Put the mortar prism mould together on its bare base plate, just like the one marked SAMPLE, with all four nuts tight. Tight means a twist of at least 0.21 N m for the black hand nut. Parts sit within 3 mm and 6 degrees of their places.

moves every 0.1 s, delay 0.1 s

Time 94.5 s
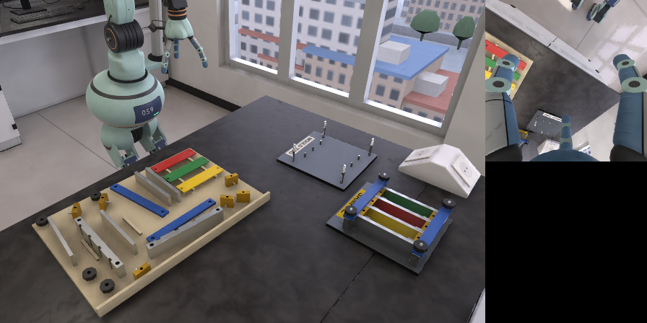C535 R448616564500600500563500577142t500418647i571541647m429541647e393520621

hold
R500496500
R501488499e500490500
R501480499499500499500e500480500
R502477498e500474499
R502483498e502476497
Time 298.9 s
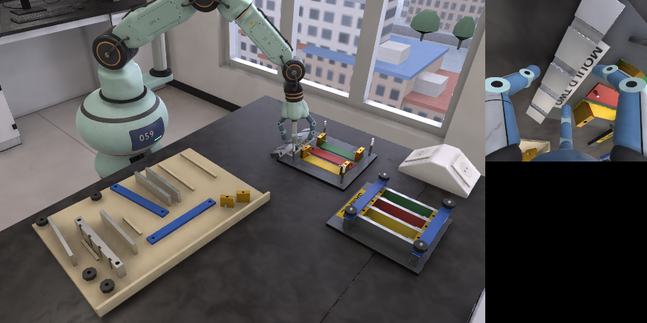C535 R548672528513598487574482435087t500448646i545526647m455526647e475554546

R500499500489500488500
R500500501491500490500
R500501501493500491500t500505500i496498500m504498500
R501501501495500494500
R501501500498500498500t500501500i496498500m504498500
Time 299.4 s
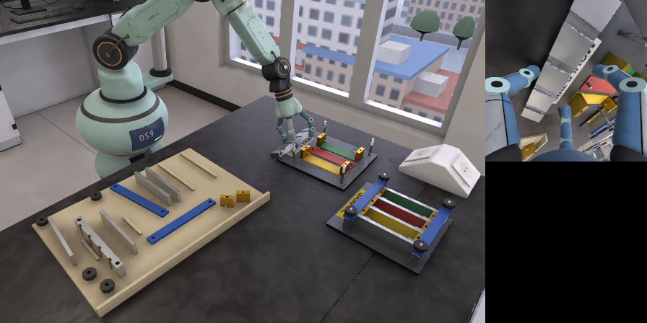C535 R548672527533590471568456441087t500449646i545526647m455526647e473549550

R501502499t500499500i496498500m504498500
Ri496498500m504498500
R500502500i496497500m504497500
Ri496497500m504497500
Ri495497500m504497500
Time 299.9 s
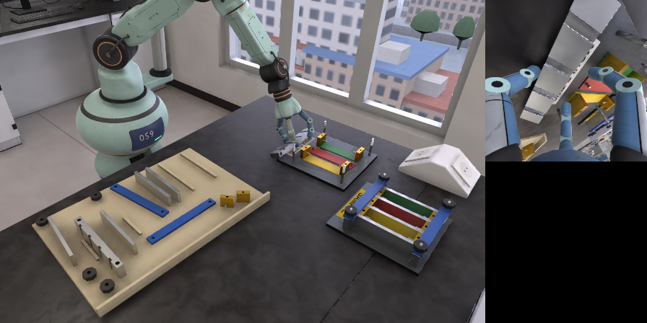C535 R549672528534589469567454442077t500450646i538522647m461522647e473549551

Ri495498500m505498500
Ri495497500m505498500
Ri495497500m505497500
Ri495497500m505497500
Ri495497500m505497500
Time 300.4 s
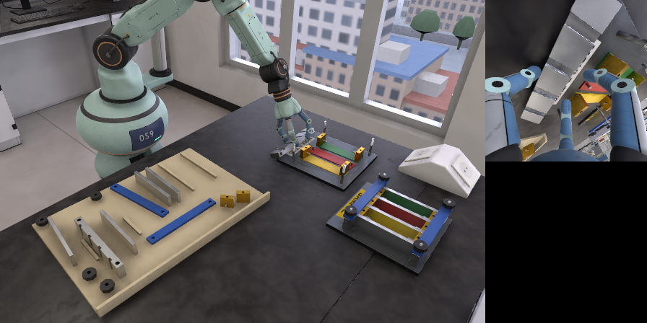C535 R548672528534589469567454442067t500450646i532518647m468519647e473549551

R501501499i495497500m505497500
Ri495497500m505497500
Ri495497500m505497500
Ri495497500m505497500
Ri495497500m505497500
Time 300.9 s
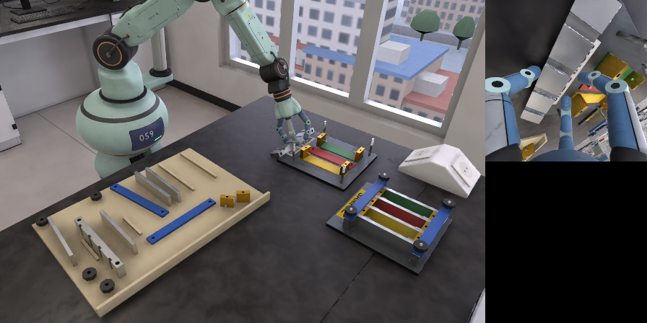C535 R548672528534589469567454442056t500450646i524514647m475514647e473549551

Ri495497500m505497500
Ri495497500m505497500
Ri495497499m505497499
Ri495497499m505497499
Ri495497500m505497500
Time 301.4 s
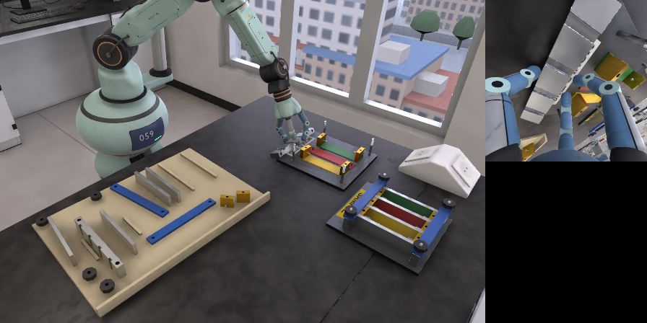C535 R548672528534589469567454442044t500450646i517510647m482510647e473549551

Ri496498500
Ri496498500m504498500
Ri495497500m505497500
Rm505497500
Ri495497500m505497500
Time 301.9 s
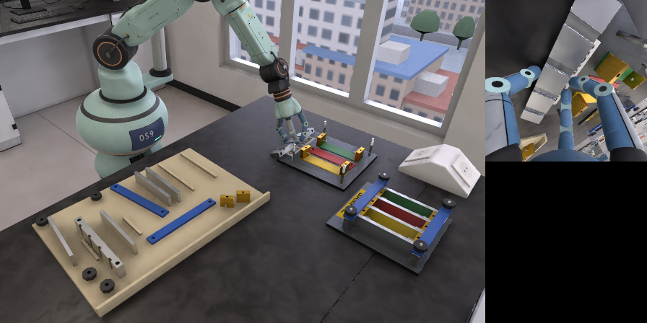C535 R548672528534589469567454442035t500450646i511506647m489507647e473549551

Ri495497500m505497500
Ri495497500m505497500
Rt500510499i490494493m510494493
Rt500520497i480489484m520488484
Rt500528494i473485475m527485475
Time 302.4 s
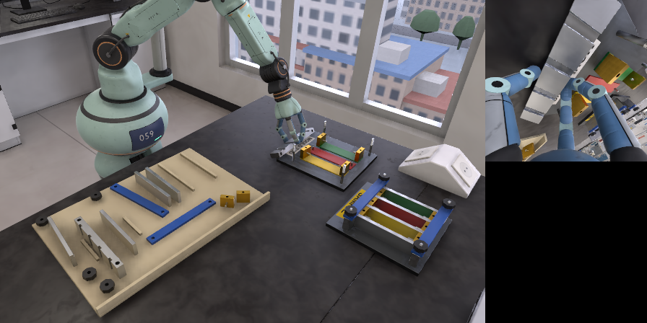C535 R549672528534589469567454442027t500450646i506503647m494503647e473549551

Rt500526494i474486477m526485477
Rt500527494i473485477m527485477
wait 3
R500499499
R500498499
R499496498499500499500
R498495496
R496495494499500499500
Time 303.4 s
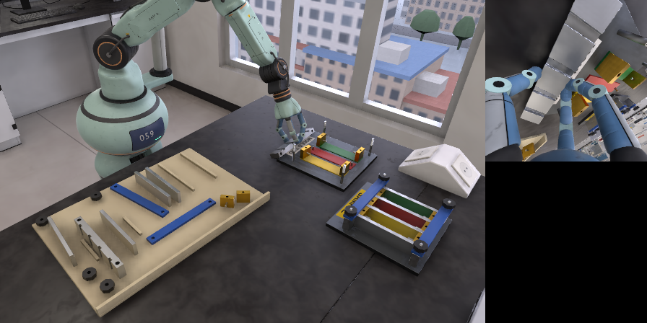C535 R548672527535588469567453442023t500452646i505502646m495502646e473549551

R494495492499500498500
R491495489499500498500
R489496488499500499500
R488493487499500499500
R487493486498500499500
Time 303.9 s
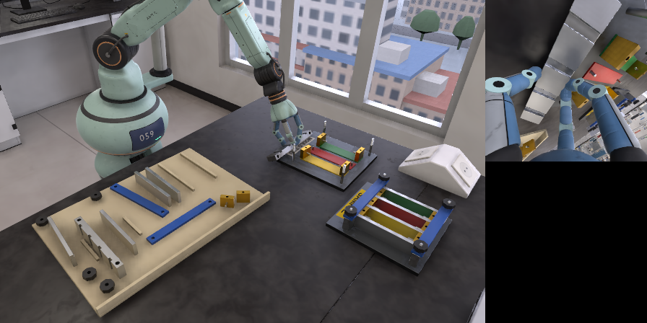C535 R545671521537587467565450443023t500452646i505502646m495502646e471547548

R487495486498500498500
R486497486499500498500
R486496486499500499500
R487496487498500499500
R488497488498501499500
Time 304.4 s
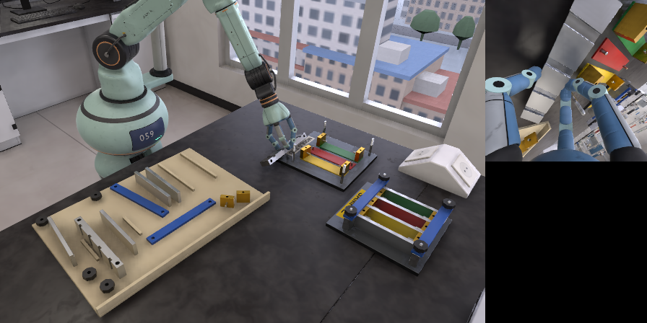C535 R538669513541584464563446445023t500452646i505502646m495502646e468544544

R489497489499501499500
R491497491499500499500
R492498494499500499500
R494499497499500499500
R497500500
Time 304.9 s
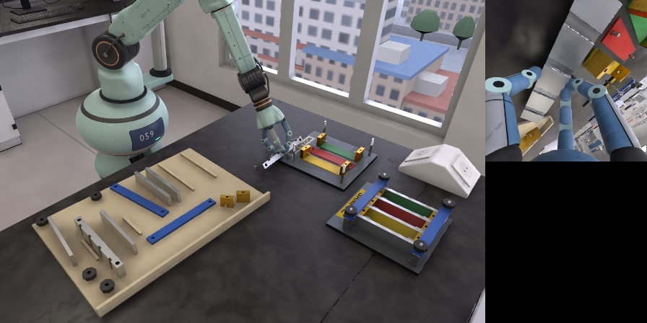C535 R534669508543582462561442446023t500452646i505502646m495502646e466543541

R498500501500500500500
R498499501
R498499500
R499498500500500500500
R499498500
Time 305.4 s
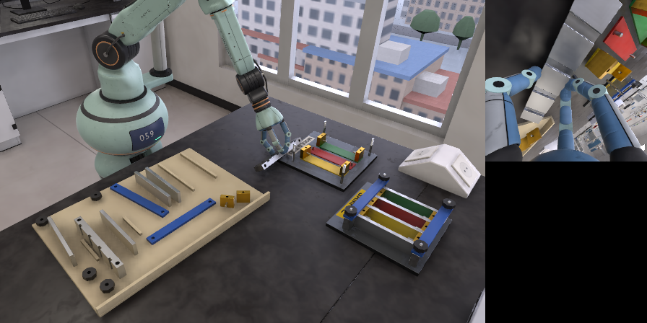C535 R534670508543581461561442446023t500452646i505502645m495502646e466543541

hold
R500501500t500521496i479489484m521489484
Rt500507499i492496495m508496495
R500500500500500500500t500499500i501500500m499500500
R500500499t500497500i503502500m497502500
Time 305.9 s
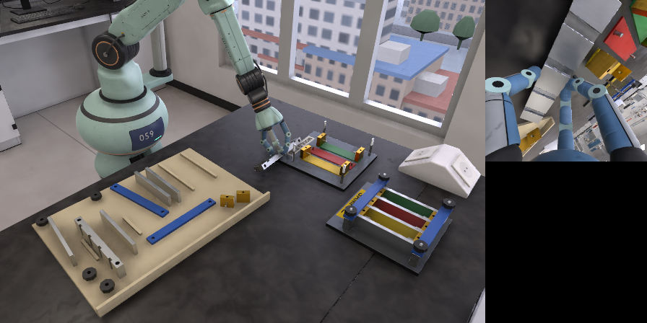C535 R534670508543581461561442446025t500450646i506502646m494502646e467543541

Rt500497500i504503500m496503500
Rt500487500i523515500m477515500
Rt500482500i529518501m471518501
Rt500480499i529518500m471518500
R499504501500500500500t500480498i518511500m482511500
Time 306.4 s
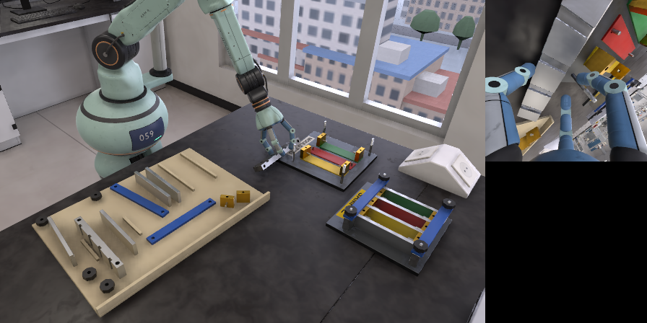C535 R534669507544581461561441446067t500441647i528516647m472516647e466543541

Rt500480497
Rt500479496
hold
Rt500479495
Rt500479495
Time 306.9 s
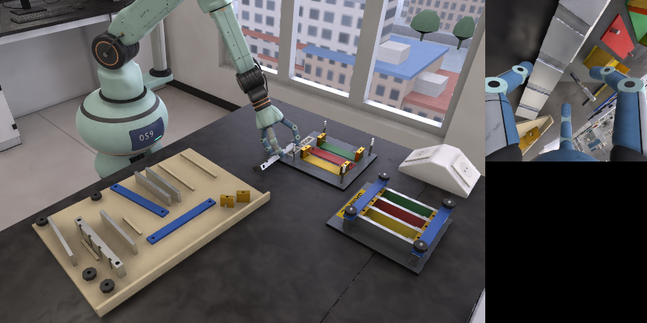C535 R534669507544581461561442446089t500438647i541524646m459524647e466542541

Rt500479495
Rt500479495
hold
hold
hold
Rt500480496
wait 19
Rt500481496
hold
hold
hold
hold
hold
hold
hold
hold
hold
hold
hold
R498508502
R497508503
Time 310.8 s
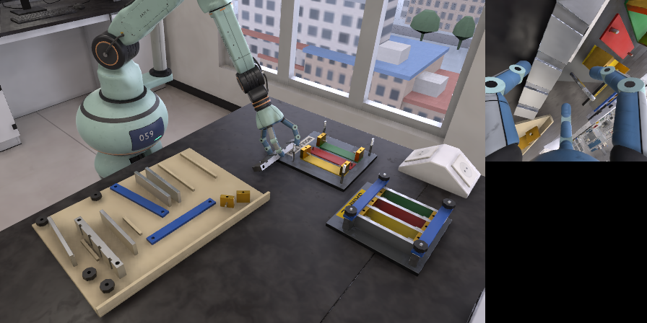C535 R534669507544581461561442446091t500435646i541524646m459524647e466542541

R495508505
R493507506
R493506507
R494506506
R496506504
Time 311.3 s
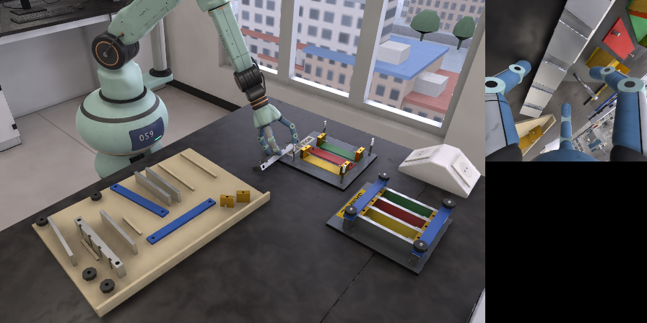C535 R532668509544581461561442446091t500434647i541524646m459524647e465541542

hold
hold
hold
hold
hold
hold
hold
hold
hold
Rt500483496
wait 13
Rt500484496
hold
hold
hold
Rt500484497
hold
hold
R498501502500499500500
R497495501500498501500
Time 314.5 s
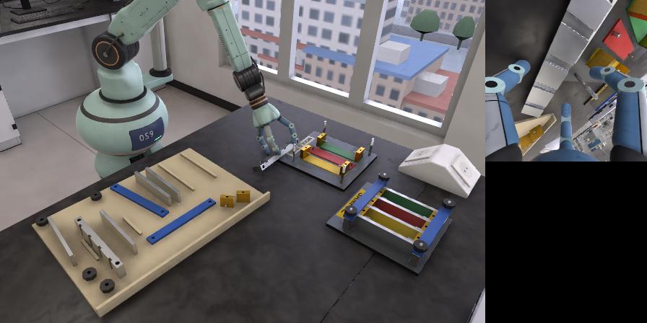C535 R532668510544581462561442446092t500433647i541524646m459524647e465541542

R497492500501497502500t500489497
R498490499503495504500t500502500
R498491499504494505500t500514503
R499492499504493505500t500518503
R499495499504493505500t500517502
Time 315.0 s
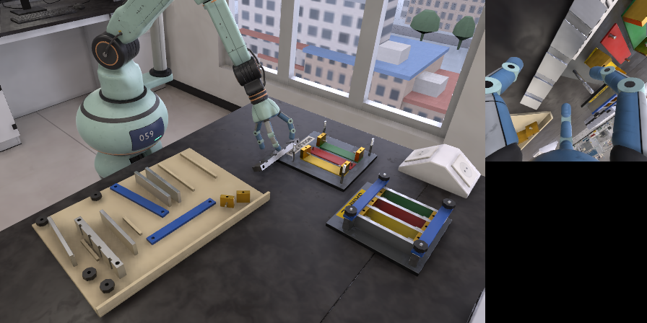C535 R530664510541586469569449449095t500428646i541524646m459524647e460537541

R499496500503494504500t500513500
R499496499503494504500t500511500
R498497498503494504500t500510500
R499498498503494504500t500508500
R499499499503494505500
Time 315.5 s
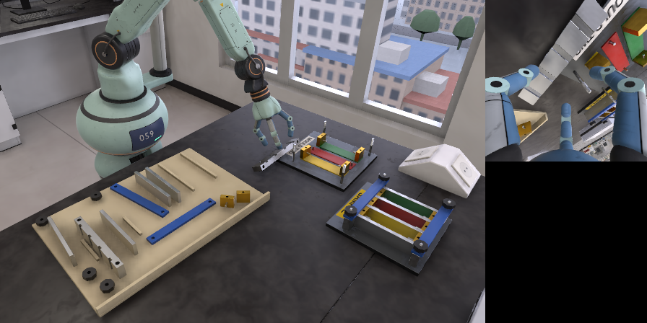C535 R529661509537591479579458455082t500449647i541524646m459524647e458535538

R498499499504493505500
R497499499506491507500
R498498498507488509500
R497498498509485511500
R497498497510482513500
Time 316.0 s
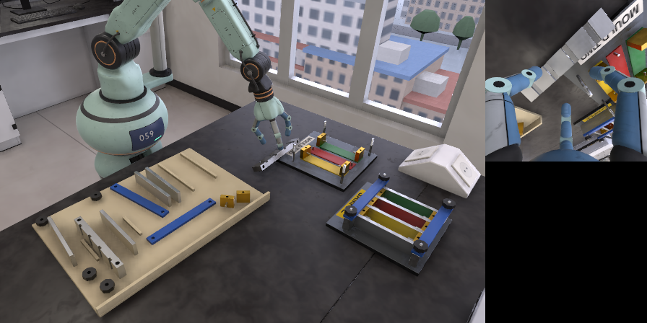C535 R528661509527596494590473466080t500452646i541524646m459524647e457536535

R497499496511480514500
R497500496511479515500
R496501496511480515500
R496502497511480515500
R496504497511481514500
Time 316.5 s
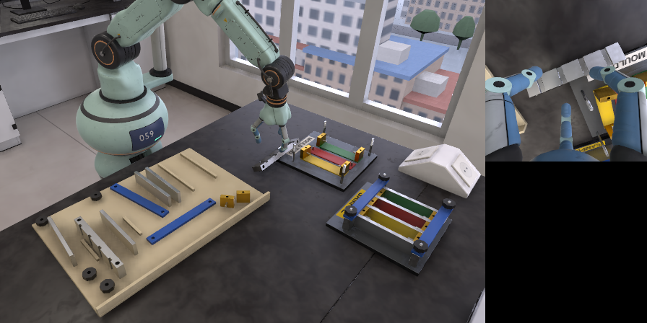C535 R525660508498598519600503500080t500452646i541524646m459524647e463546527

R497505496510483514500
R497506497508485512500
R497507498507487510500
R498507499506489508500
R499508499505492506500
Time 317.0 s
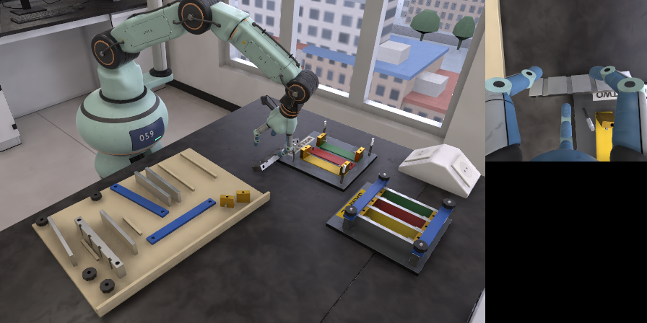C535 R523662506469590530593521531080t500452646i541524646m459524647e473564522

R499506500502496504500
R499502500
hold
hold
R500506499
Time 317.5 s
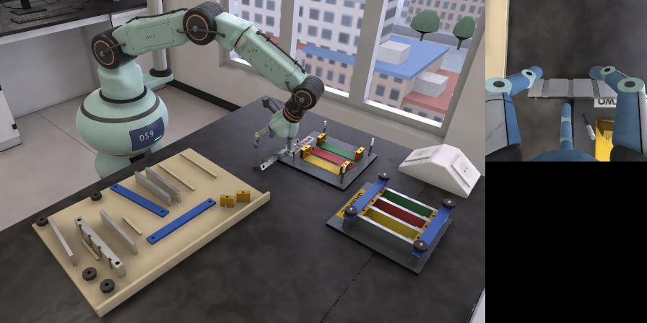C535 R523664506463588531590525536080t500452646i541524646m459524647e475572521

R501512499
R501515499501500500500
R500515500
R499511501
R497508503
